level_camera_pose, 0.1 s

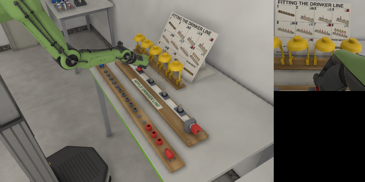R -22 687 1068, -8 87 48, 99 -1 17, 0, tips 27 57 115, 17 50 123, 7 45 62, -10 43 56. Base. Camera 786, -4 63 77, 100 7 0
R494672517492587548599499517000t500500500i500500500m500500500r500500500 B500500500

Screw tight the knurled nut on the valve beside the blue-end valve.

R494673516492588547599500517000t496510494i504477487m500499501
